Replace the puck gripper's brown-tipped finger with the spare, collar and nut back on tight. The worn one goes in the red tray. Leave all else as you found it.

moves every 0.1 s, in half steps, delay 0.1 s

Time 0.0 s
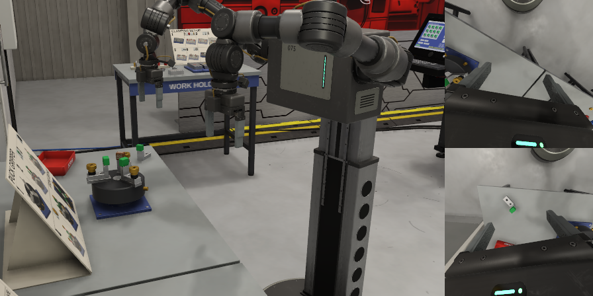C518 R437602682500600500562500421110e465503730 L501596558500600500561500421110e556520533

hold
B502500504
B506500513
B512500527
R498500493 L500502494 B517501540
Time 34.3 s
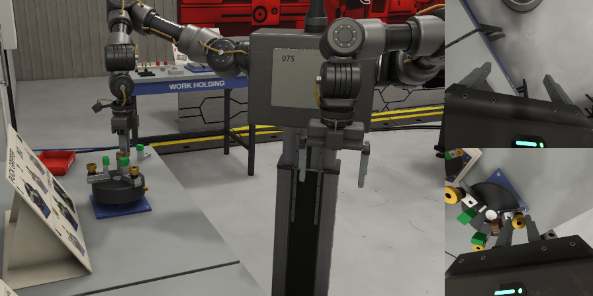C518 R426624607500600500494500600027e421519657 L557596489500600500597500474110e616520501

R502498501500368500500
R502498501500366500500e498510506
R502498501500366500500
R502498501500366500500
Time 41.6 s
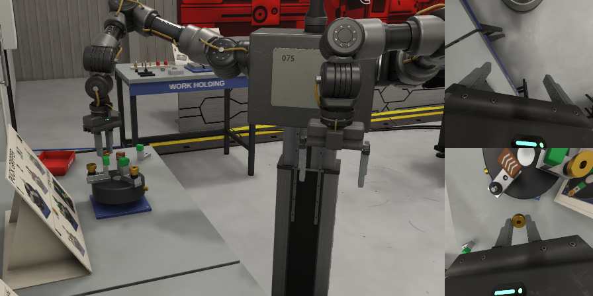C518 R407628614501600500429501429026e422521662 L557596489500600500597500474110e616520501

R426578528499592502500
R442580522499572502500
R461578514499548502500
R480568505499526502500
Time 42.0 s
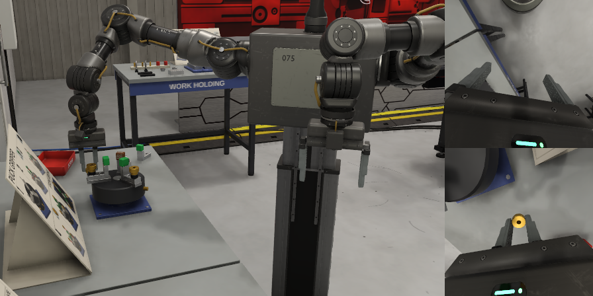C518 R394643619500600500402500478026e418530658 L557596489500600500597500474110e616520501

R491554502
R500538500500504500500
R502526501
R502512501
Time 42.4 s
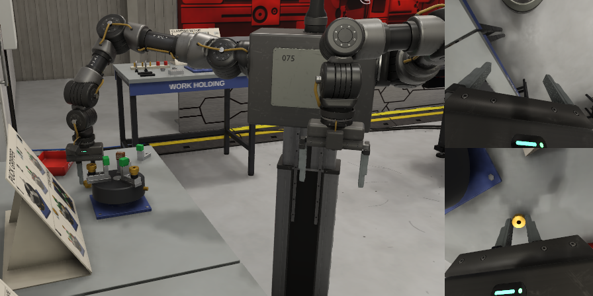C518 R392653619500600500401500486026e415537655 L557596489500600500597500474110e616520501

hold
hold
hold
R500504500500500500510
R500504500500500500507
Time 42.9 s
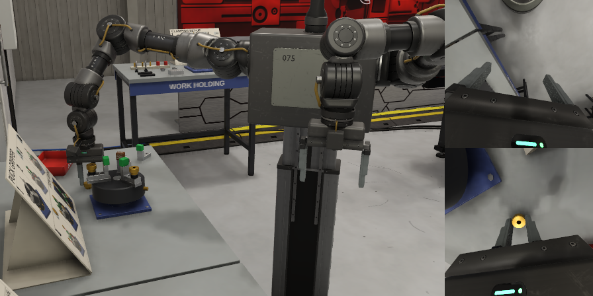C518 R392654619500600500401500486026e415538654 L557596489500600500597500474110e616520501

hold
hold
R500488500
R502470501
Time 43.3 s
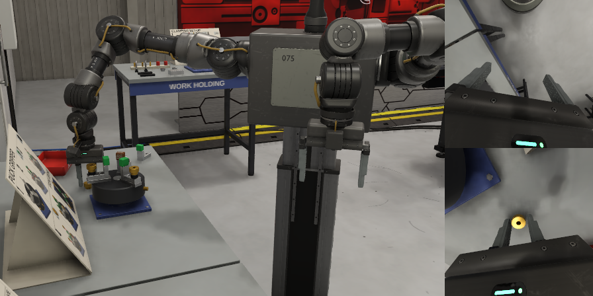C518 R392655619500600500401500487033e415539654 L557596489500600500597500474110e616520501

R502448499e513474522
R507426498
R518410495500504500500
R534400490502508501500
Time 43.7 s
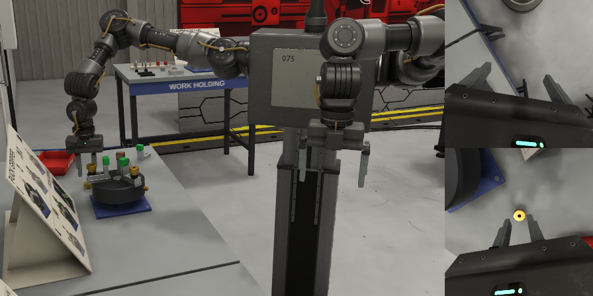C518 R393644619500600500401500487033e417534658 L557596489500600500597500474110e616520501

R550406483500512500500
R566414477501516498500
R582430473501520498500
R593446469501524498500
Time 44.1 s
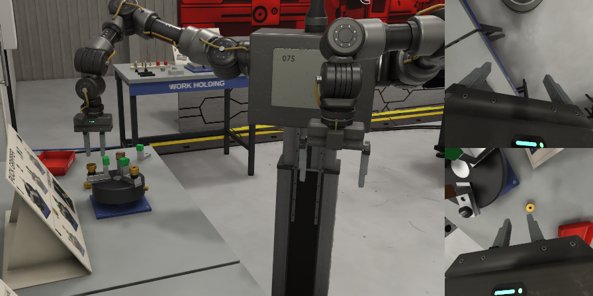C518 R403626615500600500400500495033e422524663 L557596489500600500597500474110e616520501

R594462467501524498500
R585474471501522498500e497504497
R571492476501518498500
R555516482500514500500
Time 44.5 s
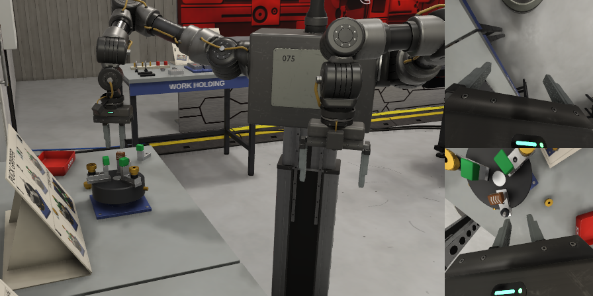C518 R420618610500600500401500511033e423521664 L557596489500600500597500474110e616520501

R537538487500508500500
R521548493
R507544498501502498500
R502536501
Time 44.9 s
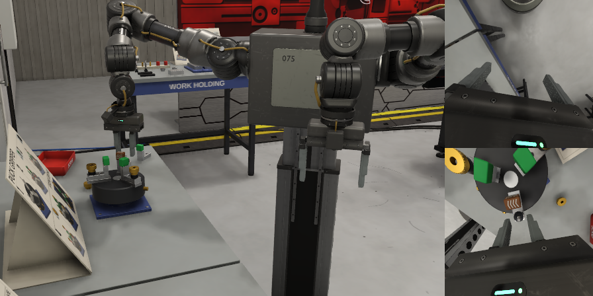C518 R427625607499600500401499516033e420526660 L557596489500600500597500474110e616520501

R500522500
R502510501
hold
hold
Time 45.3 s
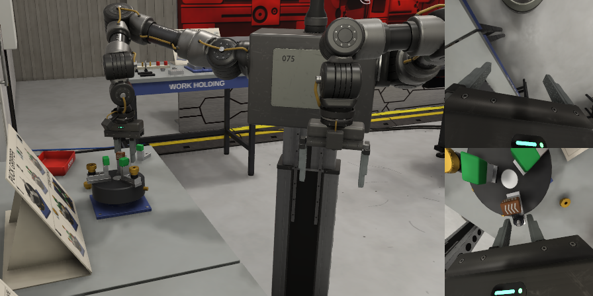C518 R427629607500600500401500516033e419528659 L557596489500600500597500474110e616520501

hold
R500500500500500500467
hold
hold
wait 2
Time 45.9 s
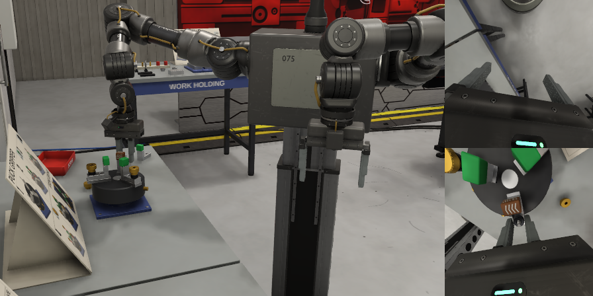C518 R427629607500600500401500516021e419528659 L557596489500600500597500474110e616520501

hold
R500496500
R500480500
R500462500
R499446502
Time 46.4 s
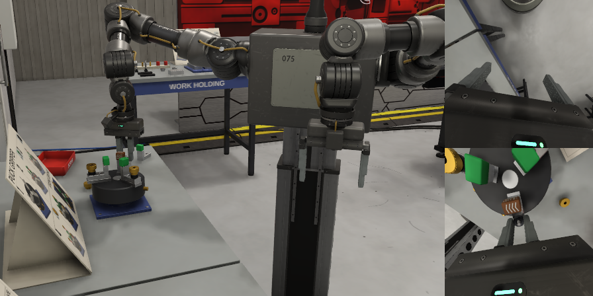C518 R426627607500600500401500516021e419528659 L557596489500600500597500474110e616520501

R498440508
R490456520
R483482533
R472516548500502500500
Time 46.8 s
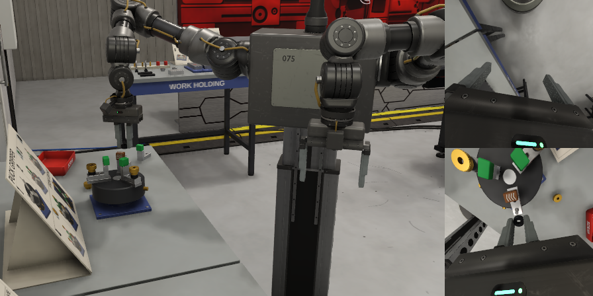C518 R426618609500600500401500516021e423521663 L557596489500600500597500474110e616520501

R465542561500504500500
R460564572500504500500
R459576576500504500500
R462586573499504502500
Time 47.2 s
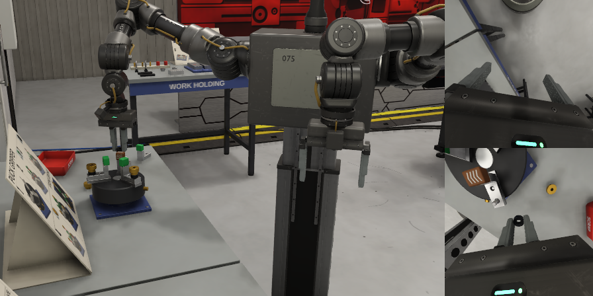C518 R419627622501600500402500518021e427520669 L557596489500600500597500474110e616520501

R466594563499504502500
R475594545
R484590529e476550487
R492574514
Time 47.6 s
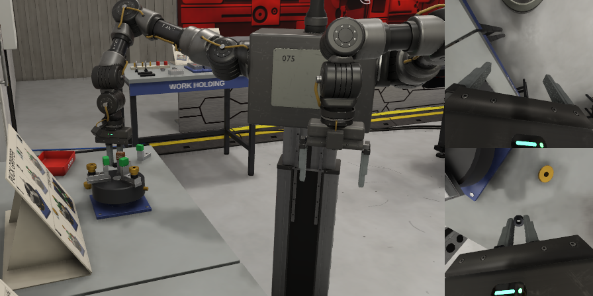C518 R413645633500600500402500520021e425526670 L557596489500600500597500474110e616520501

R498558506
R499538502
R502526501
hold
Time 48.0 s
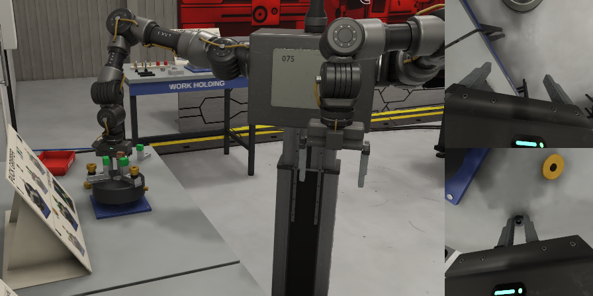C518 R412656634500600500402500520021e421533667 L557596489500600500597500474110e616520501

R502504501
R500500500
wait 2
R500500500500502500515
hold
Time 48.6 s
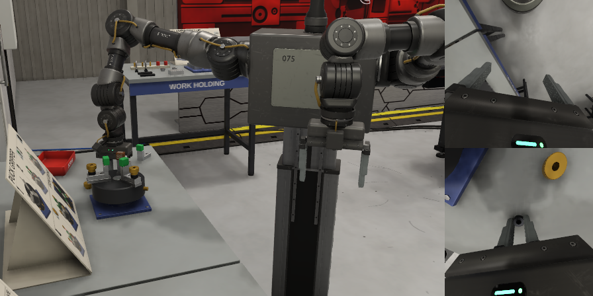C518 R412657634500600500402500520021e421534666 L557596489500600500597500474110e616520501

hold
hold
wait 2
R500490500
R501472498
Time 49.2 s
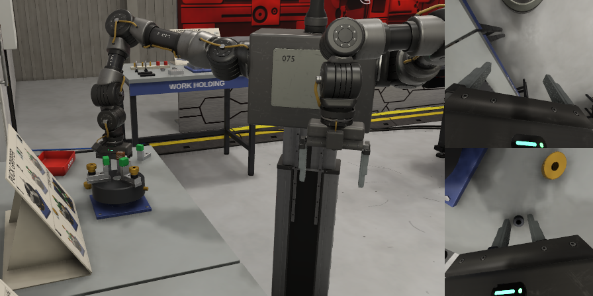C518 R412657634500600500402500521036e421534666 L557596489500600500597500474110e616520501

R501446496
R505422491
R509402482500498500500e531450529
R513394468
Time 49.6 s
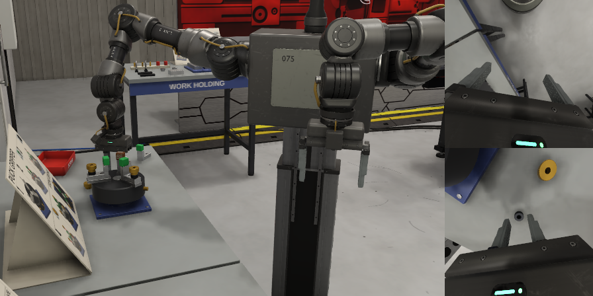C518 R412648633500600500402500521036e424528669 L557596489500600500597500474110e616520501

R517396451
R524404436501498498500
R528416420501496498500
R530426411
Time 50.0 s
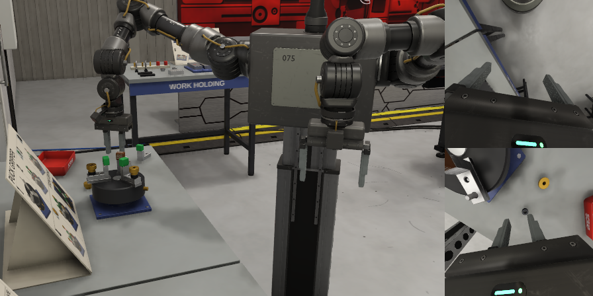C518 R415630627499600500402499520036e428520671 L557596489500600500597500474110e616520501

R531436409500496500500
R530442413e471504447
R528458420e473494439
R525478432501498498500e476490437
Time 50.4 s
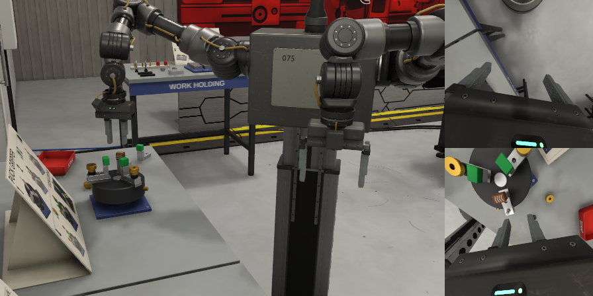C518 R421614608499600500402499517036e424519663 L557596489500600500597500474110e616520501

R520506449e477502446
R513532466
R507546483
R502548494498498499500
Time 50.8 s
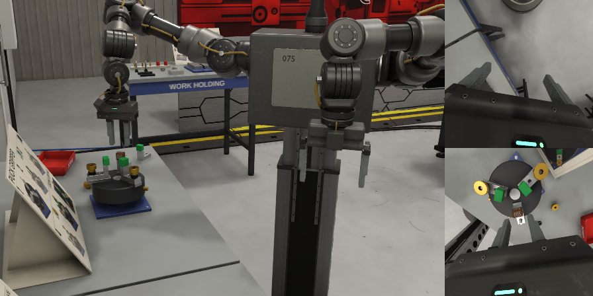C518 R425614598500600501401500517036e419520653 L557596489500600500597500474110e616520501

R500542500
R502534501
R502524501
hold
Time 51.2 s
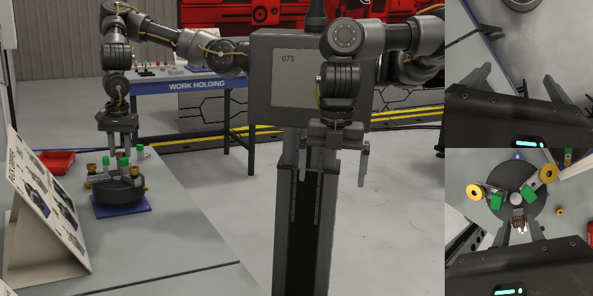C518 R425622597500600500401500516036e417526651 L557596489500600500596500474110e616520501

hold
hold
R502500501500500500464
hold
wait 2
